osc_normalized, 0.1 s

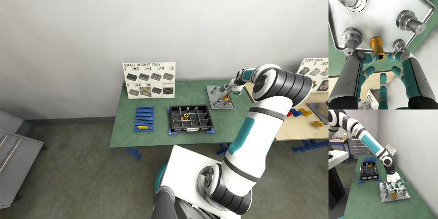R 786 -94 113, 41 -13 -90, 86 -27 43, 46, tips 0 -31 146, 30 -9 146, 19 25 147, -18 25 146, -29 -10 147. Base. Camera 8 211 799, 50 19 -85, 35 -94 0

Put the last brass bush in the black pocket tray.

[-0.005, -0.001, -0.032, 0.000, 0.000, 0.000, 0.42, 0.000, 0.000, 0.000, 0.000, 0.000, 0.000, 0.000, 0.000, 0.000, 0.000, 0.000, 0.000, 0.000, 0.000, 0.000, 0.000, 0.000, 0.000]
